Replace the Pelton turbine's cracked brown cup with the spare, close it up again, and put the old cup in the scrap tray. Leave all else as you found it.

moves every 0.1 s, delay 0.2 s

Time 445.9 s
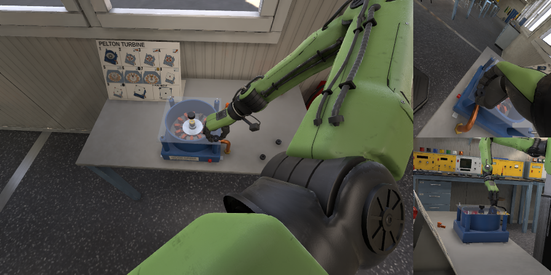C557 R509640339501600501400501495017t516530624i524561625m506561625r490543556e572532334 E463557

R499498500503482497500t499516495i498491497m500491496
R500499500503482497500t499519494i498490497m500490496
R500499500502483497500t499520493
R499499500502484498500i498489496m500489495
R499499500501484498500
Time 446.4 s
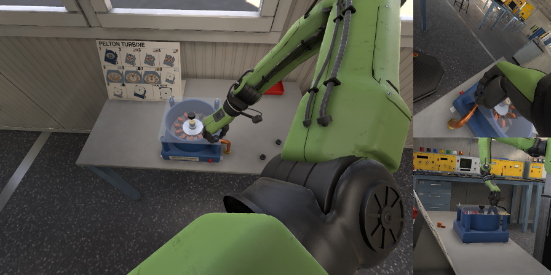C557 R509641339505600507407507463017t516530624i524562625m506562626r490543556e562527337 E463557

R499499500501484498500
R499499501501485498500
R499499501500486498500
R499500501500486498500
R499500501500488498500
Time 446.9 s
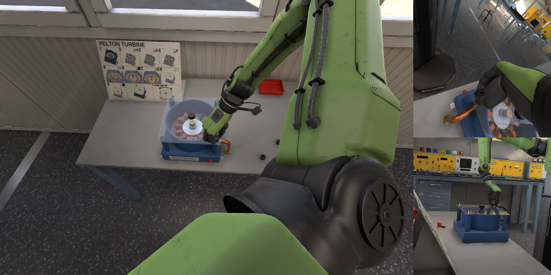C557 R510640339505599509421510439017t516530624i524562625m506562626r490543556e553524340 E463557

hold
hold
Rt499518494i498491497m500491496
Rt499508498i499496499m500496499
Rt500499500i500501500m500501500
Rt500498500i500502500m500502500
